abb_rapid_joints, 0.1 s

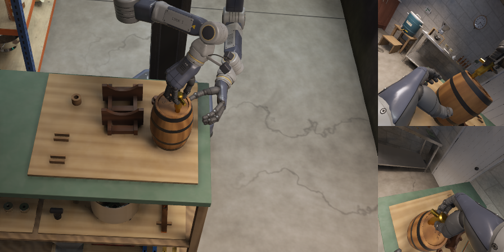R joints -13 98 -84 40 54 -109 100, 614 2 267, 0 1 -100, 56 -83 -1, 15, tips 15 29 124, 23 59 125, 4 61 125, -10 43 56, -22 42 51. L joints -62 -7 56 99 64 -22 27, 537 81 121, 46 -88 -14, -88 -47 0, 79, tips 15 0 124, 21 -94 125, 4 -94 125, -12 -95 122, -27 -93 108. Torso joints 565. Base. Camera 1653 -117 1543, -59 9 -80, 3 100 9
T_ROB_R: MoveAbsJ [-12.8,98.1,-84.3,39.9,54.3,-109.0,99.6], vmax, fine, tool0;
T_ROB_R: g_MoveTo 15.4;
T_ROB_R: Set_thumb [14.6,29.5,123.6];
T_ROB_R: Set_index [23.3,58.7,124.8];
T_ROB_R: Set_middle [4.0,61.0,125.0];
T_ROB_R: Set_ring [-10.2,43.4,55.8];
T_ROB_R: Set_little [-21.9,41.6,50.9];
T_ROB_L: MoveAbsJ [-61.9,-7.1,56.4,99.4,63.8,-21.9,27.2], vmax, fine, tool0;
T_ROB_L: g_MoveTo 79.5;
T_ROB_L: Set_thumb [15.2,0.2,124.2];
T_ROB_L: Set_index [21.0,-94.3,125.3];
T_ROB_L: Set_middle [4.1,-94.3,125.3];
T_ROB_L: Set_ring [-12.5,-95.2,121.6];
T_ROB_L: Set_little [-26.9,-92.6,107.9];
Set_torso [565.1];
Set_base [0.0,0.0,0.0];

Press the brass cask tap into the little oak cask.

T_ROB_R: MoveAbsJ [-12.8,97.9,-84.3,39.9,54.2,-108.9,99.7], vmax, fine, tool0;
T_ROB_R: g_MoveTo 1.0;
T_ROB_R: Set_thumb [14.5,55.5,113.7];
T_ROB_R: Set_index [21.2,46.5,120.0];
T_ROB_R: Set_middle [4.9,45.3,117.2];
T_ROB_R: Set_ring [-10.2,43.1,55.7];
T_ROB_R: Set_little [-21.5,41.6,50.9];
T_ROB_L: g_MoveTo 79.3;
T_ROB_L: Set_thumb [15.3,0.4,124.2];
T_ROB_L: Set_index [21.0,-93.7,125.2];
T_ROB_L: Set_middle [4.1,-94.4,125.3];
T_ROB_L: Set_ring [-12.5,-95.0,121.6];
T_ROB_L: Set_little [-28.2,-96.0,106.4];
